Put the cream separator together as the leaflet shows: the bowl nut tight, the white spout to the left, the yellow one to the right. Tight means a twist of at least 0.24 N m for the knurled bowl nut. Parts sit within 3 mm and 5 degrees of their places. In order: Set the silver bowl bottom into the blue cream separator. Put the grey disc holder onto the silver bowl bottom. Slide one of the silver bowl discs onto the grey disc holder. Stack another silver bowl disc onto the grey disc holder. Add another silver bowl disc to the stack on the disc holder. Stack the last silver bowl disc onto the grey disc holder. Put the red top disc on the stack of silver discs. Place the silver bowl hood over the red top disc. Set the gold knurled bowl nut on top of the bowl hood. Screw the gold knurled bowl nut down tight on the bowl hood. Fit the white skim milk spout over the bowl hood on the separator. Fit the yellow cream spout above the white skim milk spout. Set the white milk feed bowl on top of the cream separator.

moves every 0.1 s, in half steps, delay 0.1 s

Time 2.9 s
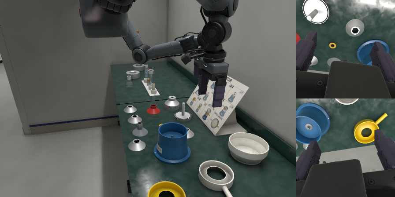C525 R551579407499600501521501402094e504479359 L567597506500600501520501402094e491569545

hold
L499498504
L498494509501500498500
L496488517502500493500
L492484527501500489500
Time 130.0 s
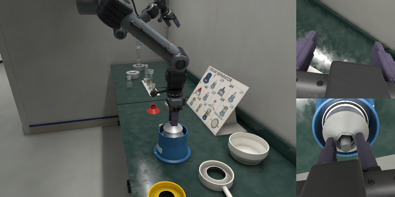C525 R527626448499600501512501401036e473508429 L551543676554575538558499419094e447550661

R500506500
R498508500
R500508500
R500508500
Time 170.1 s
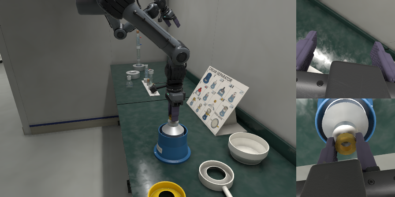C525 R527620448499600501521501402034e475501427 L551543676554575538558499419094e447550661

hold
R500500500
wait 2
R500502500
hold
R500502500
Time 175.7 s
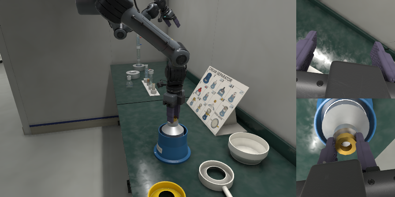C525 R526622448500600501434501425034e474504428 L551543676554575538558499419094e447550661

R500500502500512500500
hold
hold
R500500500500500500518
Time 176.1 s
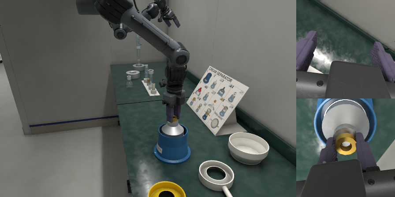C525 R526622448500600501426501433034e473504428 L551543676554575538558499419094e447550661

hold
hold
hold
hold
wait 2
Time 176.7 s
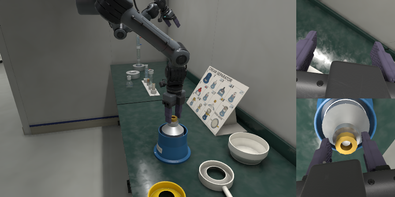C525 R526622448500600501426501433052e473504428 L551543676554575538558499419094e447550661

hold
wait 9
R500500500500490500500
R500500500500466500500
R500500500500448500500
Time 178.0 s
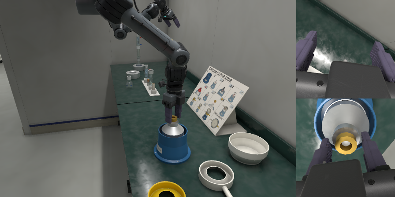C525 R526622448500600501431501428052e473504428 L551543676554575538558499419094e447550661

R500500502500442500500
R500500502500440500500
R500500500500440500500
R502498500500440500500
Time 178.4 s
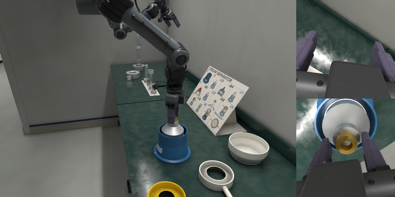C525 R526622448500600501469501405052e474504428 L551543676554575538558499419094e447550661

R500500500500440500500
R500500500500440500500
R500500500500440500500
R500500500500440500500
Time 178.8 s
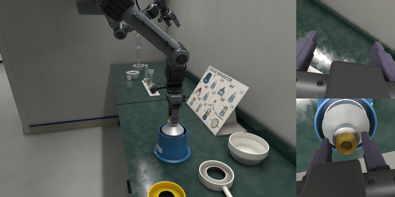C525 R527622448499600501516501401052e475503428 L551543676554575538558499419094e447550661

R500500500500440500500
R500500500500440500500
R500500500500440500500
R498500500500442500500
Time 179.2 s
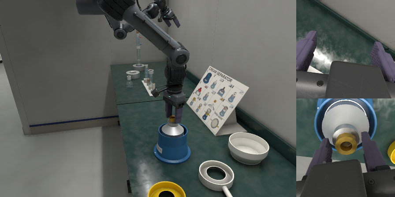C525 R527622448499600500559501419052e475502428 L551543676554575538558499419094e447550661

R498500500500442500500
R500500500500440500500
R502500500500440500500
R502500500500440500500
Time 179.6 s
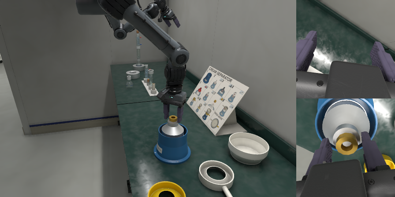C525 R527622449499600500589501454052e476501427 L551543676554575538558499419094e447550661

R500500498498440500500
R500500500498440500500
R500500500500440500500
R500500500500440500500
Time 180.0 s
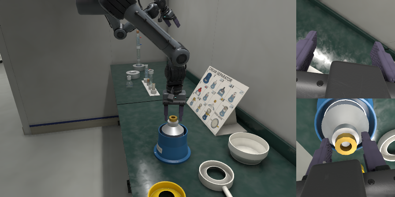C525 R527622449499600499600501498052e477501428 L551543676554575538558499419094e447550661

R500500500500442500500
R500500500500442500500
R500500500500440500500
R500500500500440500500
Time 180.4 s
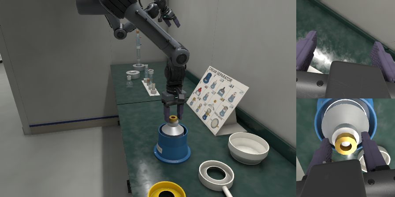C525 R527622449499600499590501543052e477500428 L551543676554575538558499419094e447550661

R500500500500450500500
R498500500500474500500
hold
hold
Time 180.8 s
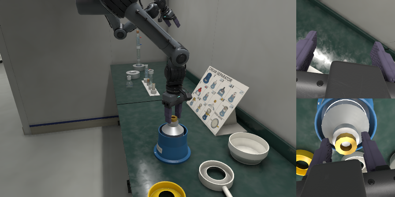C525 R526622450500600498574501567052e477500428 L551543676554575538558499419094e447550661

hold
hold
R502500501
hold
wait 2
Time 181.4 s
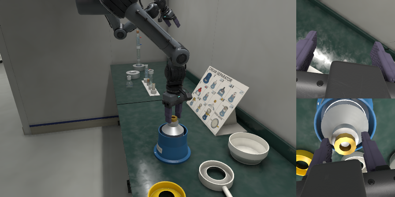C525 R526622450500600498574501567052e477500428 L551543676554575538558499419094e447550661

R500500500500500500496
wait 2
R500500500500500500496
R500500500500500500496
R500500500500500500496
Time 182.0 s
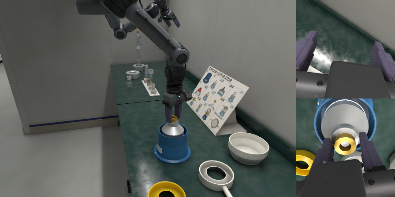C525 R527622450500600498574501567046e477500428 L551543676554575538558499419094e447550661

R498500500500500500496
R498500500500500500496
R500500498500500500496
R502500500500500500496
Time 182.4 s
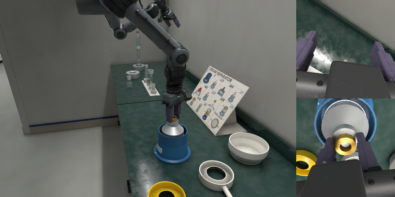C525 R526622450500600498574501567038e477500428 L551543676554575538558499419094e447550661

R500500500500500500496
R500500500500500500496
hold
R500500500500500500496
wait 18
R502500501500512500500
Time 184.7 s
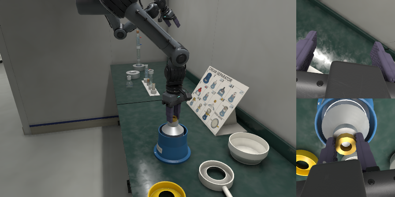C525 R526622450500600498574501567034e477500428 L551543676554575538558499419094e447550661

R502500501500542500500
R500500500500568500500
R500500500500576500500
R500500500500576500500
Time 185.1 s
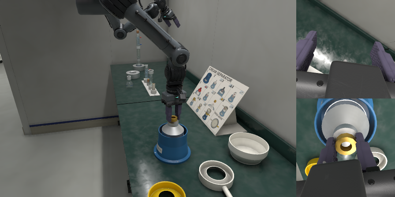C525 R527622450499600499596501529034e477501428 L551543676554575538558499419094e447550661

R500500500500578500500
R500500500500578500500
R500500500500578500500
R500500500500578500500
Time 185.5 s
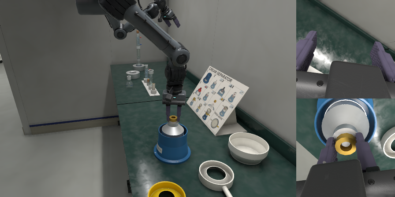C525 R527622449499600499597501477034e476501428 L551543676554575538558499419094e447550661

R500500500500576500500
R500500500500576500500
R500500500500578500500
R500500500500578498500
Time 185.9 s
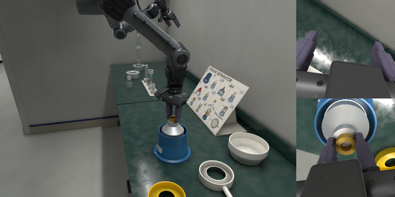C525 R527622449499600500568501426034e476503428 L551543676554575538558499419094e447550661

R500500500500578498500
R500500498500578500500
R500500498500576500500
R500500498500576500500
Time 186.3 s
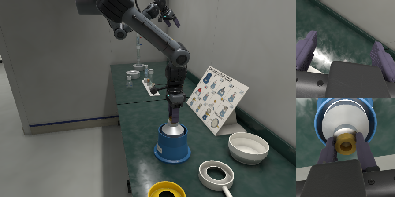C525 R527622448499600501514501401034e474504428 L551543676554575538558499419094e447550661

R500500500500578500500
R500500500500578500500
R500500498500578500500
R500500498500578500500
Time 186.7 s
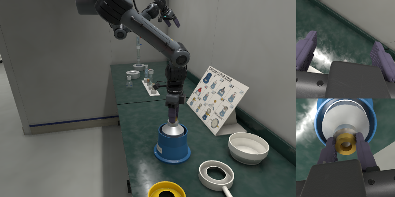C525 R527622448500600501456501410034e473505428 L551543676554575538558499419094e447550661

R500500500500564500500
R500500500498534500500
hold
hold
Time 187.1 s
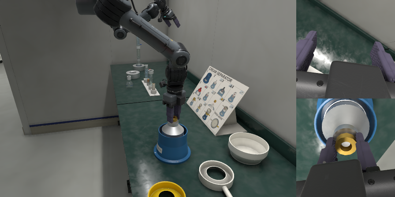C525 R526622448500600501426501433034e472507428 L551543676554575538558499419094e447550661

R500500500500500500518
hold
hold
hold
hold
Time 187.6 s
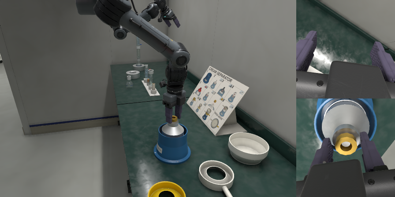C525 R526622448500600501426501433052e472507428 L551543676554575538558499419094e447550661

hold
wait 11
R500500500500490500500
R500500500500466500500
R500500500500448500500
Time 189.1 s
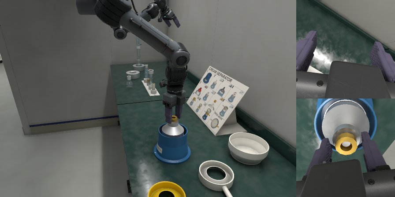C525 R526622448500600501431501428052e472506428 L551543676554575538558499419094e447550661

R500500500500442500500
R498500500500440500500
R500498500500440500500
R500500498500440500500
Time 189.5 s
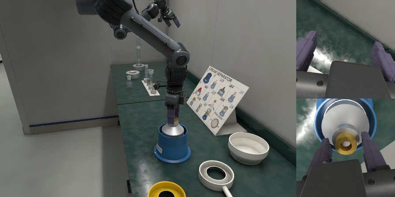C525 R527622448500600501464501407052e473505428 L551543676554575538558499419094e447550661

R500500500500440500500
R498500500500440500500
R500500500500440500500
R500500500500440500500
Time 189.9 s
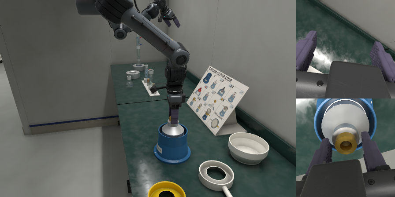C525 R527622448499600501510501400052e474504428 L551543676554575538558499419094e447550661

R500500500500440500500
R500500500500442500500
R500500500500442500500
R500500500500440500500
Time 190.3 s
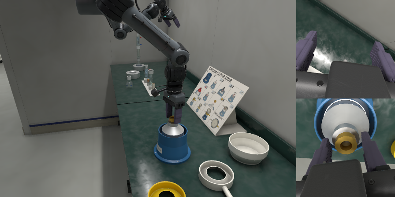C525 R527622448499600500553501415052e474503428 L551543676554575538558499419094e447550661

R500500500500440500500
R502500501500440500500
R500500502500440500500
R500500500500440500500
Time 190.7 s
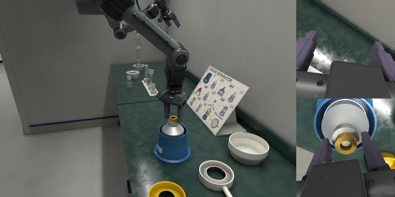C525 R527622449499600500586501448052e475502428 L551543676554575538558499419094e447550661

R500500500500440500500
R500500500500440500500
R500500500500440500500
R500500498498440500500
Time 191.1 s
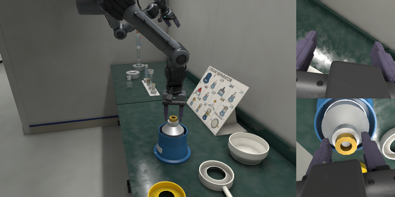C525 R527622449499600500600501492052e476502428 L551543676554575538558499419094e447550661

R500500498500442500500
R500500500500440500500
R500500500500440500500
R500500502500440500500
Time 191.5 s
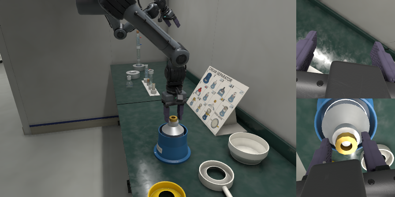C525 R527622449499600499593501538052e476501428 L551543676554575538558499419094e447550661

R500500500500450500500
R500500500500474500500
hold
hold
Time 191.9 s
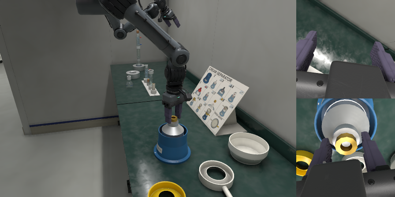C525 R526622450500600499574501567052e477501428 L551543676554575538558499419094e447550661

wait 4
R500500500500500500496
hold
hold
hold
R500500500500500500496
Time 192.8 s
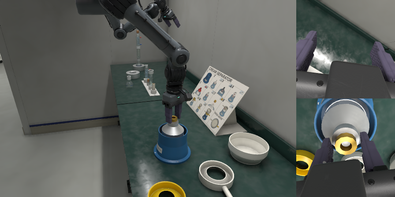C525 R526622450500600499574501567048e477501428 L551543676554575538558499419094e447550661

hold
R500500500500500500496
hold
R500500500500500500496
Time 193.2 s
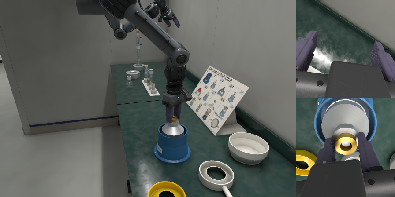C525 R526622450500600499574501567040e477501428 L551543676554575538558499419094e447550661

hold
R500500500500500500496
hold
R500500500500500500496
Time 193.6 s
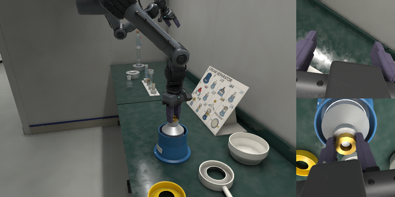C525 R526622450500600499574501567034e477501428 L551543676554575538558499419094e447550661

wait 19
R500500500500512500500
R500500500500540500500
R500500500500564500500
R500500500500572500500
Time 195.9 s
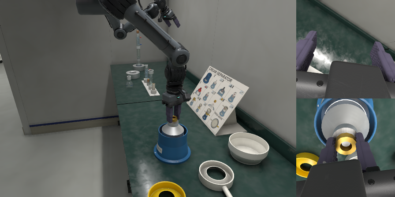C525 R527622450500600499583501556034e477501428 L551543676554575538558499419094e447550661

R500500500500572500500
R500500500500572500500
R500500500500572500500
R500500500500572500500
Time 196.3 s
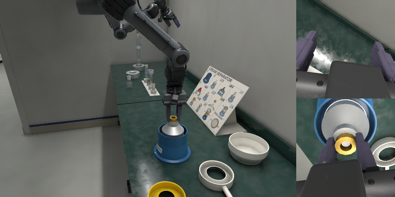C525 R527622449499600499600501504034e476502428 L551543676554575538558499419094e447550661

R500500500500572500500
R500500498500572500500
R500500498500572500500
R500500500500572500500
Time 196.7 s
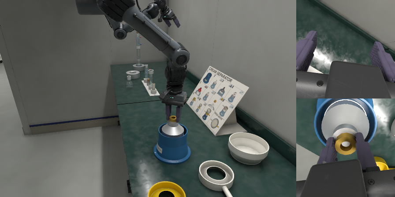C525 R527622449499600500587501450034e475503428 L551543676554575538558499419094e447550661

R500500500500572500500
R500500498500572500500
R500500498500572500500
R500500498498560500500
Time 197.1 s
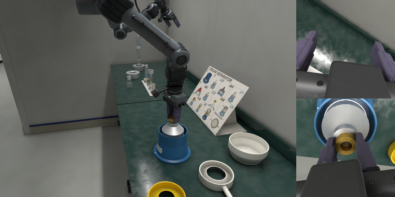C525 R527622448499600501547501412034e474504428 L551543676554575538558499419094e447550661

R500500500498532500500
hold
hold
R500500498500498500518
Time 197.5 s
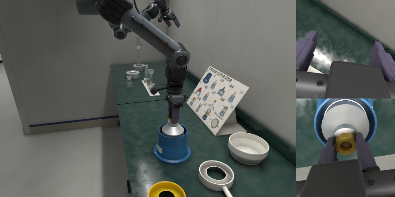C525 R527623448499600501521501402034e474505428 L551543676554575538558499419094e447550661

hold
hold
hold
hold
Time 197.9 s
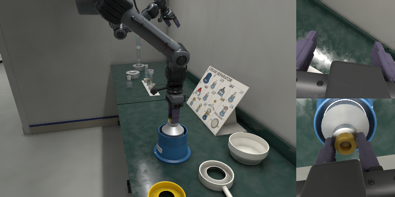C525 R527623448499600501522501402047e473505428 L551543676554575538558499419094e447550661

hold
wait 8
R500498500500500500496
R498496500
R498496500500500500494
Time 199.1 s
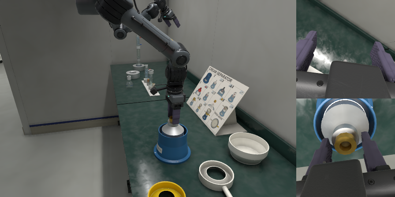C525 R527622448499600501522501402052e474505428 L551543676554575538558499419094e447550661

hold
hold
hold
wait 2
R500500500500500500496
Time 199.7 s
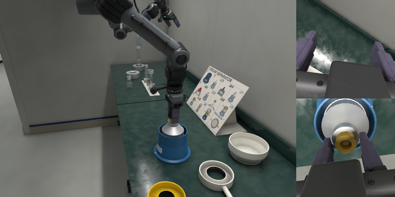C525 R527622448499600501522501402046e473504428 L551543676554575538558499419094e447550661

hold
R500500500500500500496
hold
R500500500500500500496
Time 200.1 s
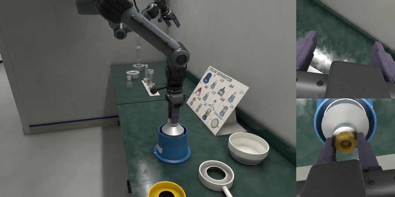C525 R527622448499600501522501402038e473504428 L551543676554575538558499419094e447550661

hold
R500500500500500500496
hold
R500500500500500500496
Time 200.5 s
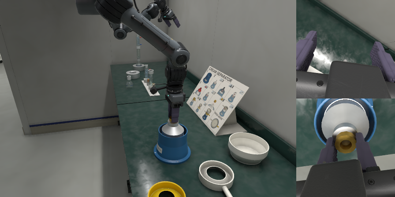C525 R527622448499600501522501402034e473504428 L551543676554575538558499419094e447550661

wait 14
R500500500500508500500
R500500500500520500500
R500500500500528500500
R500500500500530500500
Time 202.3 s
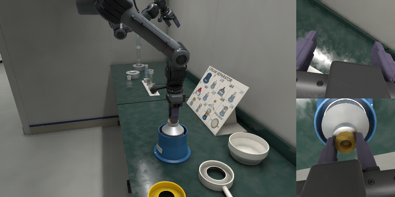C525 R527622448499600501512501401034e473504428 L551543676554575538558499419094e447550661

R500500498500530498500
R500500498500530498500
R500500500500530500500
R502500500498530500500
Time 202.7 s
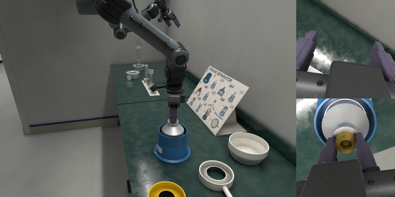C525 R527622448500600501489501401034e473505428 L551543676554575538558499419094e447550661

R500500498498530500500
R500500498500530500500
R500500498500530500500
R501500498498530500500
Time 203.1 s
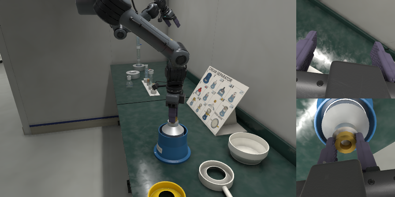C525 R526622448500600501466501406034e472506428 L551543676554575538558499419094e447550661

R501500498498530500500
R500500498500530500500
R500500498500530498500
R500500500498530499500
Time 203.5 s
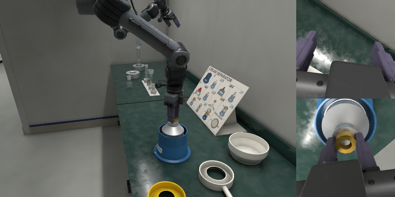C525 R526622448500600501443501418034e471506428 L551543676554575538558499419094e447550661

R502500500498530500500
R501500498500530500500
R500500498500522500500
hold
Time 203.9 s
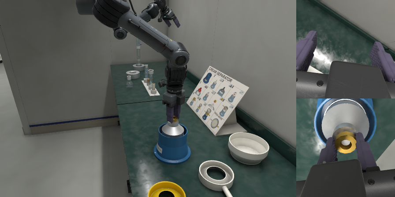C525 R526622448500600501428501431034e471507428 L551543676554575538558499419094e447550661

R500500500500502500500
hold
hold
R500500500500510500500
R500500500500530500500
